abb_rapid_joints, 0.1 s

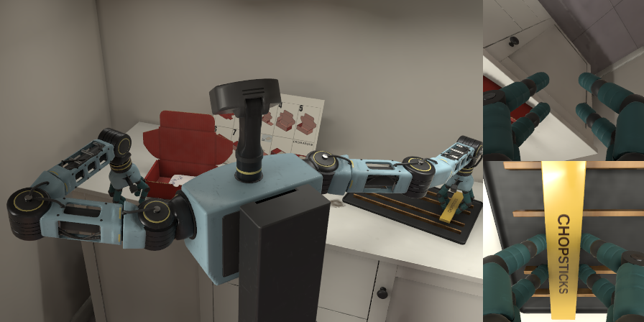R joints 104 120 -99 46 82 -88 -100, 21 -786 44, 0 0 -100, 90 44 0, 26, tips 18 -21 131, 19 21 131, -19 21 131, -19 -21 130. L joints 109 69 -95 129 101 -83 -30, 392 190 172, 14 -17 -98, 3 99 -17, 28, tips 19 22 131, 19 -22 131, -19 -23 131, -19 22 131. Torso joints 726. Base. Camera -848 548 1056, 74 -44 -51, -50 -87 1
T_ROB_R: MoveAbsJ [104.5,120.1,-98.9,45.8,82.1,-87.8,-99.9], vmax, fine, tool0;
T_ROB_R: g_MoveTo 26.3;
T_ROB_R: Set_thumb [18.3,-21.0,130.6];
T_ROB_R: Set_index [18.6,21.5,130.7];
T_ROB_R: Set_middle [-18.6,21.0,130.6];
T_ROB_R: Set_ring [-18.6,-21.4,130.5];
T_ROB_L: MoveAbsJ [109.1,68.5,-95.4,129.4,101.0,-82.5,-29.7], vmax, fine, tool0;
T_ROB_L: g_MoveTo 28.0;
T_ROB_L: Set_thumb [18.6,22.3,130.8];
T_ROB_L: Set_index [18.6,-21.9,130.7];
T_ROB_L: Set_middle [-18.6,-22.5,131.3];
T_ROB_L: Set_ring [-18.6,21.5,130.9];
Set_torso [726.4];
Set_base [0.0,0.0,0.0];

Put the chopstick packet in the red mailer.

T_ROB_R: MoveAbsJ [100.3,119.7,-92.4,46.4,81.5,-91.5,-99.7], vmax, fine, tool0;
T_ROB_R: g_MoveTo 11.3;
T_ROB_R: Set_thumb [18.3,-7.3,126.1];
T_ROB_R: Set_index [18.6,1.2,122.8];
T_ROB_R: Set_middle [-18.6,1.0,122.5];
T_ROB_R: Set_ring [-18.6,-2.1,122.9];
T_ROB_L: g_MoveTo 27.8;
T_ROB_L: Set_thumb [18.7,23.2,130.7];
T_ROB_L: Set_index [18.6,-21.9,130.8];
T_ROB_L: Set_middle [-18.6,-22.0,130.5];
T_ROB_L: Set_ring [-18.6,21.1,130.7];
Set_base [0.0,0.1,0.0];
